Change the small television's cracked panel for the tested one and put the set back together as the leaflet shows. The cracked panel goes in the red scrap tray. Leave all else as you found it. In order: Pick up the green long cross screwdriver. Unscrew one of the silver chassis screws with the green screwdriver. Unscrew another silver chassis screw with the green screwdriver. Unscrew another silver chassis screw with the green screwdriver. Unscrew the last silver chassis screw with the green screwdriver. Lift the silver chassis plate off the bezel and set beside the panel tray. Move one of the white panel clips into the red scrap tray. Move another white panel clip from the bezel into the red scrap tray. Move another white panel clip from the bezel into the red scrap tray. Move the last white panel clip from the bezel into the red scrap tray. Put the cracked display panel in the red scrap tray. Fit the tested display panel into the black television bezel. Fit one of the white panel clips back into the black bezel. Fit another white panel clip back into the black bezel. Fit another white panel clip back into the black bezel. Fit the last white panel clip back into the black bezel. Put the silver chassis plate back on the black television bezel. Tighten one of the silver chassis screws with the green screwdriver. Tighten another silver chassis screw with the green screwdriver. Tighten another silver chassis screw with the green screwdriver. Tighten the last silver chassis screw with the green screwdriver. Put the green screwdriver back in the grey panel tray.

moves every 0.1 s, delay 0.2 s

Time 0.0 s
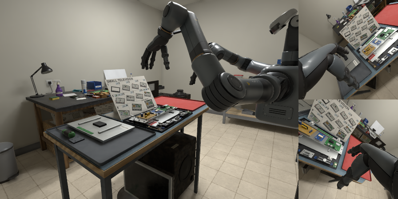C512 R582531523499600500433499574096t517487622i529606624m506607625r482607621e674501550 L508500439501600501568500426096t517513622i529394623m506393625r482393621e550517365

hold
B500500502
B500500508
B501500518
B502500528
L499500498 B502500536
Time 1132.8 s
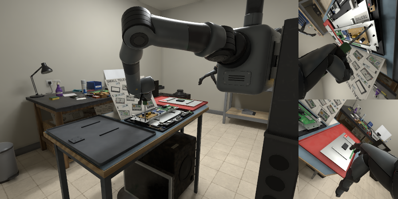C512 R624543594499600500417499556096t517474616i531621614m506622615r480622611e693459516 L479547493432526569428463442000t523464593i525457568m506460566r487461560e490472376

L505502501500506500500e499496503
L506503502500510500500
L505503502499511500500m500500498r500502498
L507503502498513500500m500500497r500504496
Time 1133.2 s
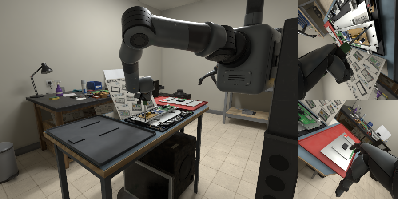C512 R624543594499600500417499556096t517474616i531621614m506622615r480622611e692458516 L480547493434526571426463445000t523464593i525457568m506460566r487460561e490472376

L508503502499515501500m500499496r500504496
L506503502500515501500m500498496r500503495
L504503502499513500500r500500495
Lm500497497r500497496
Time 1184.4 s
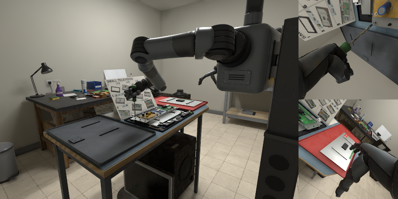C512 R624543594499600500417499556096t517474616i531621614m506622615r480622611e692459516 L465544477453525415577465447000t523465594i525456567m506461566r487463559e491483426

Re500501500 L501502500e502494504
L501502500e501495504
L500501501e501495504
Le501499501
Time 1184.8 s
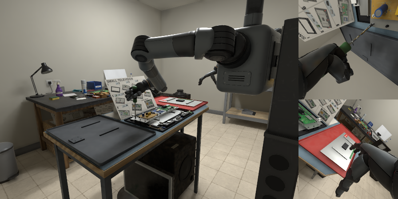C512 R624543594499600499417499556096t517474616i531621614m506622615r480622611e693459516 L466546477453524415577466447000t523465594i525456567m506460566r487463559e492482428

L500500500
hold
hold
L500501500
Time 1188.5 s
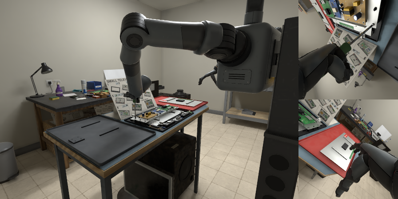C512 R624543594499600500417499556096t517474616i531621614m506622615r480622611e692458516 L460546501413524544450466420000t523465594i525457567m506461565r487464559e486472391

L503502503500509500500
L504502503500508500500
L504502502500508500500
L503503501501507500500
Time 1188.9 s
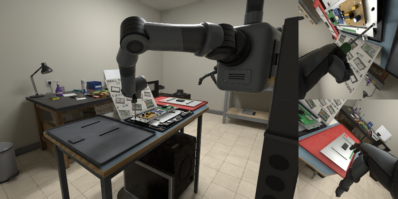C512 R624543594499600500417499556096t517474616i531621614m506622615r480622611e692458516 L462546504423524559437466430000t523465594i525457567m506461565r487464559e487476387

L502503502501508500500m500498499r500498501
L503503503500512500500m500497499r500497501
L505503504499515500500m500496499r500495502
L506503504499517499500m500497497
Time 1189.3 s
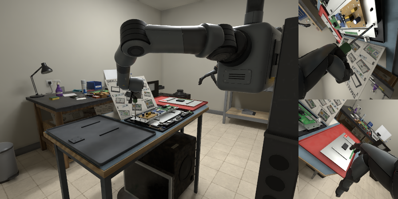C512 R624543594499600500417499556096t517474616i531621614m506622615r480622611e692458516 L464546505430523567429466438000t523465594i525457567m506461565r487464559e487476387

R499500500 L507503504500518499500r500495501
L507503502500519500500m500498495r500497500
R498499499 L508503500500519500500
L508502500500519500500
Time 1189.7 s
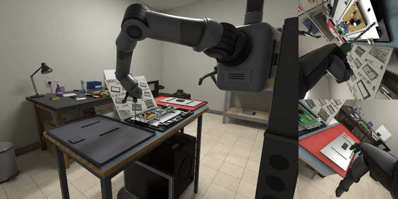C512 R625543595499600500417499556096t517474616i531621614m506622615r480622611e692458516 L467546508449524582416466457000t523464594i525456568m506459567r487461560e488462399

L509502501500520500500
L510502501500520500500
L510502500500519501500
R501500499 L510502499500519500500
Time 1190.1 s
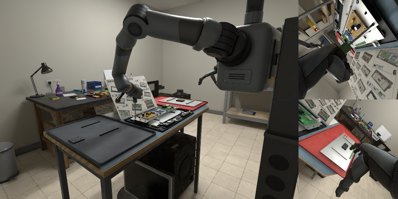C512 R624543594499600500417499556096t517474616i531621614m506622615r480622611e692458516 L472546510474524594407466483000t523464594i525456568m506459567r487461560e489460407

L510503498500520500500
R500500500 L509503497500520500500
L509503497500520500500
L509503496500520500500
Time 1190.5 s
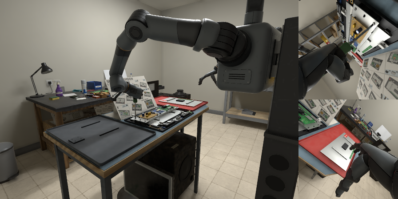C512 R624543594499600500417499556096t517474616i531621614m506622615r480622611e692458516 L477546510502524597407466510000t523464594i525456568m506459567r487461560e489463415

L508503494500520500500
L507503494501519499500
L507503494501519499500
L507503493500520500500e509515525
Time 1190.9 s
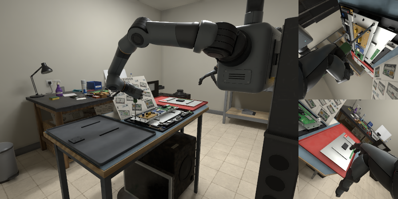C512 R625543594499600500417499556096t517474616i531621614m506622615r480622611e692458516 L482546509530525592414465537000t523464594i525456568m506459567r487461560e491467423

L507503494501519500500e511515525
L504502496501512499500
hold
L500502498
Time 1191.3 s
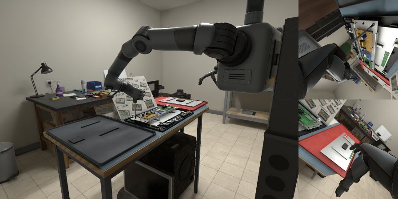C512 R625543594499600500417499556096t517474616i531621614m506622615r480622611e692459516 L486546506554525580428465560000t523464594i525456568m506459566r487461560e494473432

R498499499
L499502499
L499500501500499499500
L498497502499498498500
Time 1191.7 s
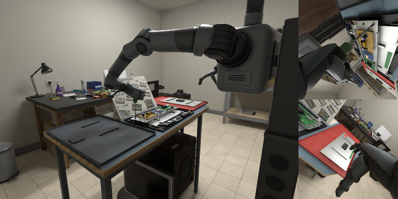C512 R624543594499600500417499556096t517474616i531621614m506622615r480622611e693459516 L487546506557525578430465562000t523464594i525456568m506459566r487461560e495474433

L497494501500498498500
L498492501501497499500
L497494502500491500500
L495496504500485501500
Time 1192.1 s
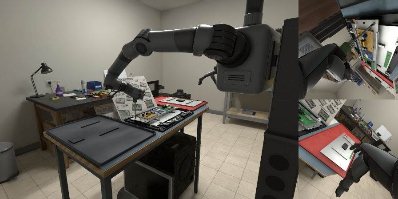C512 R624543595499600499417499556096t517474616i531621614m506622615r480622611e693459516 L486545507556524579427467561000t523464594i525456568m506459567r487461560e494474433

L494498504500482501500
L494499503500481500500
L493500503500482500500m500501497r500503498
L492500503500482500500m500502495r500505497
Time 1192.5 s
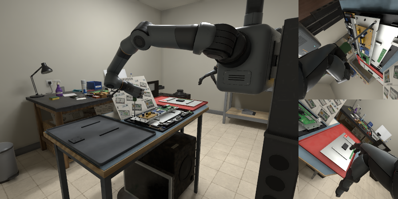C512 R624543594499600500417499556096t517474616i531621614m506622615r480622611e693459516 L483544508539524589417467545000t523464594i525456568m506459567r487461561e492468427

L493500503500482500500m500502494
L493500502499482500500m500501493r500504496
L492500500499481500500m500500493r500501497
L491499500500481500500m500499493r500498498
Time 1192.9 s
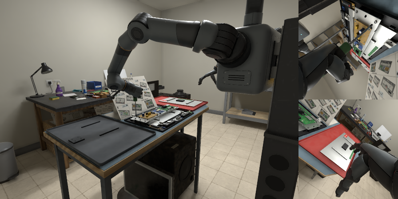C512 R624543594499600500417499556096t517474616i531621614m506622615r480622611e693459516 L479544510513524596408467520000t523465594i525457567m506461566r487465559e491462419

L492499499500482500500
L492499498500482500500
L492499498500482500500
L493499498500482500500
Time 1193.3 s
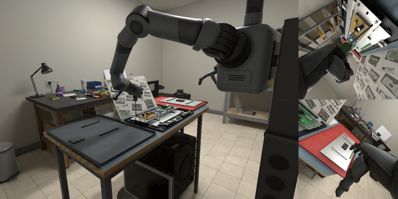C512 R624543594499600500417499556096t517474616i531621614m506622615r480622611e693459516 L474544510485524596406467494000t523465594i525457567m506461565r487465558e490458412

L492499497500482500500
L492500496500482500500
L492501496500482500500
L492501496500482500500
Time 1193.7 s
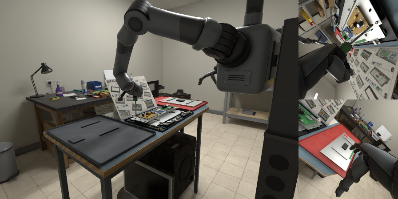C512 R624543594499600500417499556096t517474616i531621614m506622615r480622611e693459516 L469543509459524588411467468000t523465594i525457567m506461565r487464559e490457405

L493500496500482500500
L494500496500482500500
L496500495500485500500
L497499495501489500500
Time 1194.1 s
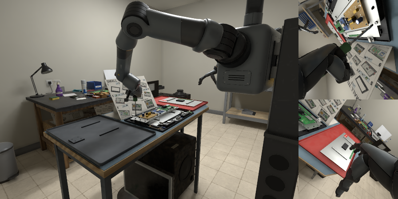C512 R624543594499600500417499556096t517474616i531621614m506622615r480622611e693459516 L465544507437524574423467445000t523465594i525457567m506461565r487464559e488463395

L497499496501490500500
L497500498500492500500
L498500499500496501500
hold
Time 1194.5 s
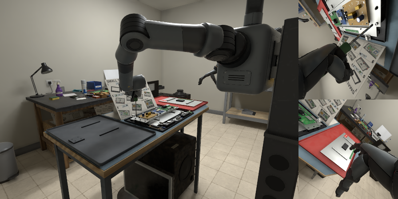C512 R624543594499600500417499556096t517474616i531621614m506622615r480622611e693459516 L463544504424525560435468431000t523465594i525457567m506461565r487464559e487473387

L500500499
hold
L499499499500495500500
L497499497500488499500
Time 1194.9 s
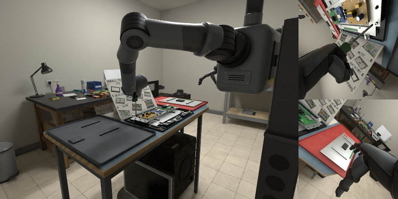C512 R624543594499600500417499556096t517474616i531621614m506622615r480622611e693459516 L462544504421524557438467429000t523465594i525457567m506461565r487464559e487472388

L495499494500483500500
L495500492500481500500
L496500491500481500500
L497500491500481500500
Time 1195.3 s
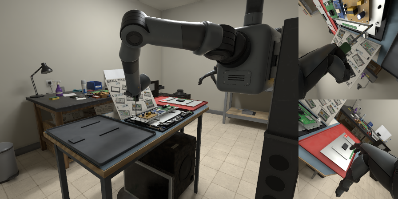C512 R624543594499600500417499556096t517474616i531621614m506622615r480622611e693459516 L461544502414524545449468420000t523465594i525457567m506462565r487464559e487469392

L497500491500481500500
L498500491499481500500e499506512
L499499491499481500500
L499499491500481500500
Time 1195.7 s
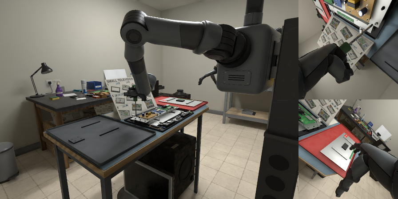C512 R624543594499600500417499556096t517474616i531621614m506622615r480622611e693459516 L459544497405525519474468409000t523465594i525457567m506462565r487464558e487468398

L499499491500481500500
L501500491500481500500
L502500492500481501500
L502500493500481500500
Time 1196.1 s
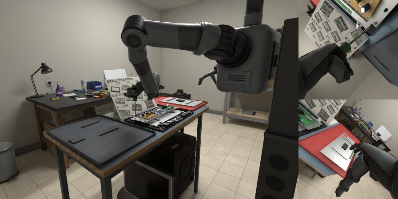C512 R624543594499600500417499556096t517474616i531621614m506622615r480622611e693459516 L458544492403525492500467406000t523465594i525457567m506462565r487464558e487470403

L502499493501481500500
L503499492501481500500
L503499492500481500500e503505519
L503500493500481500500e505502522
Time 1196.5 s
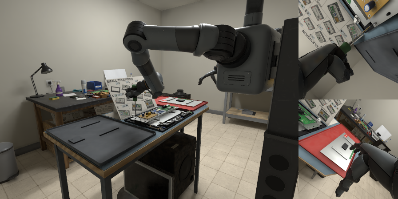C512 R624543594499600500417499556096t517474616i531621614m506622615r480622611e693459516 L459544487410524465526467409000t523465594i525457567m506462565r487464558e487473411

L503500494500481500500e506502522
L505500493500482500500e505505517
L507498493500482500500
L507500492500481500500
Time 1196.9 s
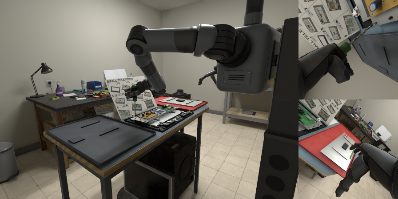C512 R624543594499600500417499556096t517474616i531621614m506622615r480622611e693459516 L461544482423524441551467421000t523465594i525457567m506462565r487464558e489475420

L505500493500483500500
L505499496500486500500
L504499498500489500500e504503510
L502500499500492500500e504499509
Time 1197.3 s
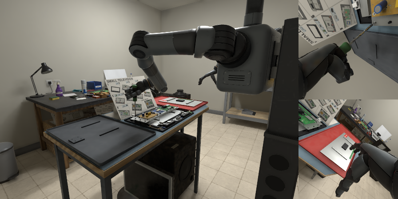C512 R624543594499600500417499556096t517474616i531621614m506622615r480622611e693459516 L464544479442524422570467437000t523465594i525457567m506462565r487464558e491479425

L501500499501495500500e503498506
L501500499
hold
hold
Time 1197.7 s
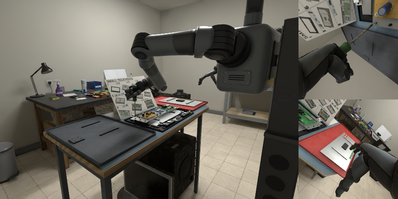C512 R624543594499600499417499556096t517474616i531621614m506622615r480622611e692459516 L466544478452524415578467447000t523465594i525457567m506462565r487464558e492479429

hold
L500501500
L500503499499500500500e501495503
L500503499e503493506
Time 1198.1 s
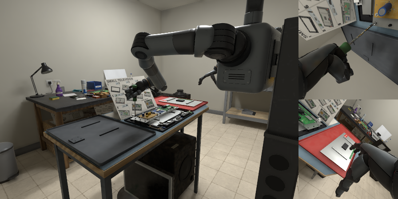C512 R624543594499600500417499556096t517474616i531621614m506622615r480622611e692458516 L466544478453525415578467447000t523465594i525457567m506462565r487464559e492479429

L501502499e502493504
L501503499
L500502500
L499502500
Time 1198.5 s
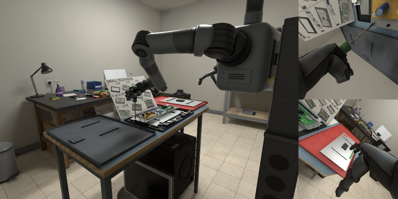C512 R624543594499600500417499556096t517474616i531621614m506622615r480622611e692458516 L466545477453523415578467447000t523465594i525457567m506462565r487464559e493477431

L500502500
L500502500
hold
hold
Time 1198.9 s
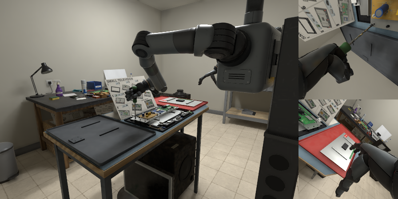C512 R624543594499600500417499556096t517474616i531621614m506622615r480622611e692458516 L466546477453524415578467447000t523465594i525457567m506462565r487464558e493477431

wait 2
L500502500500501500500
L499502500500503500500
L498502501499505500500
L497502502499507500500
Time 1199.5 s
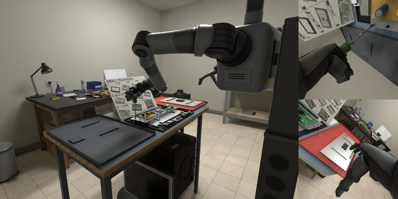C512 R624543594499600500417499556096t517474616i531621614m506622615r480622611e692458516 L466546477452525416578467446000t523464594i525457567m506462565r487464558e493477431

L496502502500509501500
L497502503500511501500
L497502503499512500500
L495502505499515500500
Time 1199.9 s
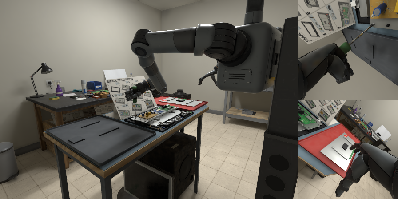C512 R624543594499600500417499556096t517474616i531621614m506622615r480622611e692458516 L464546478444525421572467439000t523464594i525457567m506462565r487464558e492476429

L494502507499518500500
L495501507499519500500
L495501507500519501500e497490487
L495501508500520501500e498489487
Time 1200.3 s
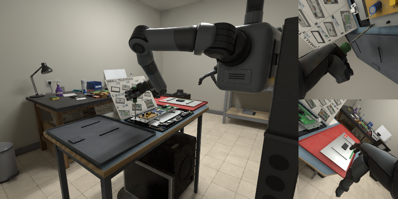C512 R624543594499600500417499556096t517474616i531621614m506622615r480622611e692458516 L462546481428525435557467424000t523464594i525457567m506462565r487464558e490473424

L496500508499520500500
L496501509499519500500
L497501509500519500500e495500481
L499501508500519500500e494504477
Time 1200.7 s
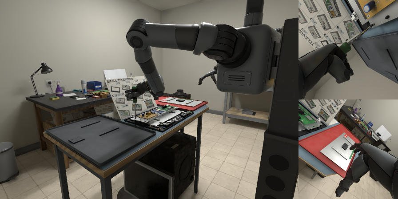C512 R624543594499600500417499556096t517474616i531621614m506622615r480622611e693460516 L459546485412524459533467412000t523464594i525456567m506462565r487464558e489469418

L499501509501520500500e496503477
L500502508500520500500e496506475
L501502508500520500500e497506475
L500502508501519500500
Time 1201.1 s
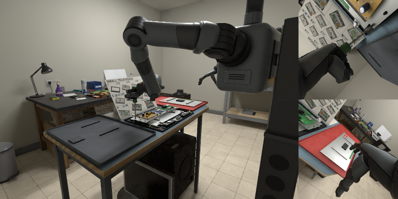C512 R624543594499600500417499556096t517474616i531621614m506622615r480622611e692459516 L458546491404524485506467406000t523464594i525457567m506462565r487464558e487469409

L500501509500519500500
L501501509500520500500m500496500r500497502
L502501509501520500500m500495501r500495502
L503501508501519500500m500494501r500494503
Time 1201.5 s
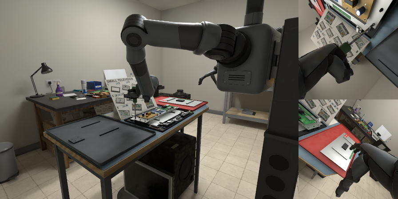C512 R624543594499600500417499556096t517474616i531621614m506622615r480622611e693459516 L458546496404524513479467408000t523464594i525457567m506462565r487464558e486470400

L504502507500518500500r500494502
L502503504499512500500m500497497r500496501
Lm500500494r500498500
hold
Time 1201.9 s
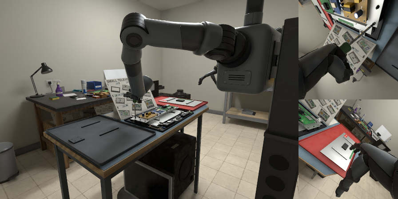C512 R624543594499600500417499556096t517474616i531621614m506622615r480622611e693459516 L459546501411523540454467417000t523464594i525455568m506457567r487461560e486471393

Lm500504496r500503498
Lm500504495r500504497
Lm500504495r500504496
L500502499m500502494
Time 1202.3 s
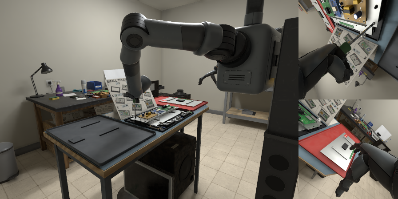C512 R624543594499600500417499556096t517474616i531621614m506622615r480622611e693459516 L460546501413524543451467420000t523464594i525456568m506459567r487462560e487471392

L501502501501502500500m500499494r500499498
L503501504501509500500r500496499
L505501506501515500500
L504501504501514500500
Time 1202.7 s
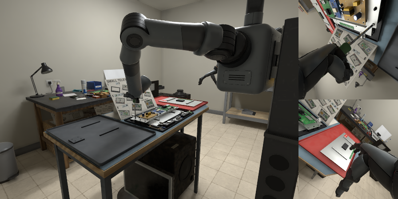C512 R624543594499600500417499556096t517474616i531621614m506622615r480622611e693459516 L460546501414525545449467420000t523464594i525457567m506462565r487465558e487472392

L503501502501510500500m500496500r500497502
L504502502500509500500m500495500r500496503e500508496
L504502502500509500500m500495501r500495503e500497502
L503503503500511500500m500496499r500495502e500478515
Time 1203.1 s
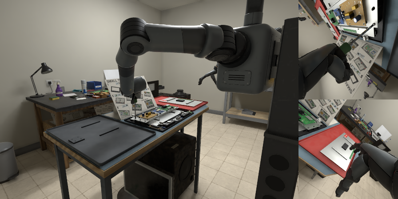C512 R624543594499600500417499556096t517474616i531621614m506622615r480622611e693459516 L462546504424524560435468431000t523464594i525456568m506461565r487464559e487477386

L504504504499513500500m500497497
L506504504499516500500m500500494r500497500
L507503503499518499500
L507503502499519499500m500503497r500501499
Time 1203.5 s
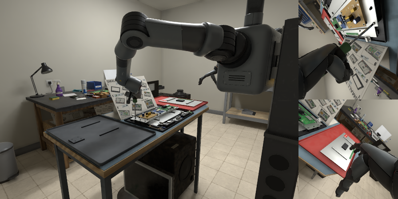C512 R624543594499600500417499556096t517474616i531621614m506622615r480622611e693459516 L464546506435523572425467443000t523464594i525455568m506457567r487461560e487469392

R498500499 L507502501500519500500m500504495r500502498
L509502500500519500500r500502498
L511502501500520500500m500502493r500501497
R501500501 L512502503500520500500m500500493r500499498
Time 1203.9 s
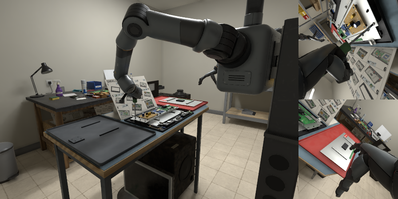C512 R624543594499600500417499556096t517474616i531621614m506622615r480622611e693459516 L468546508457524587412467466000t523464594i525456568m506460566r487463559e488461402

L511502503500520500500m500499494r500497499
R500500500 L510502501501520499500
L510502499501519499500
L510502498501519500500
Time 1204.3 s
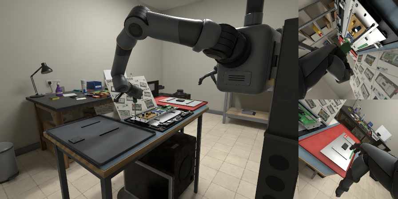C512 R624543594499600500417499556096t517474616i531621614m506622615r480622611e693459516 L473546510484524596406466493000t523465594i525457567m506462565r487464558e489461410

L509502498501520500500m500498499r500498501
L509502498501520499500m500496499r500497501
L509502497501520499500m500495500r500496502
L509502496501520499500m500496499r500495502
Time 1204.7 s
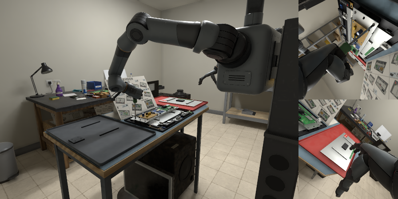C512 R624543594499600500417499556096t517474616i531621614m506622615r480622611e693459516 L478546510512524596408466520000t523465594i525456568m506461565r487464559e490465418

L508502494501519499500m500497497
L508503494501519499500m500498495r500496500
L507503494501520499500e509518525
R498500500e499497502 L505503494501516499500e510514524
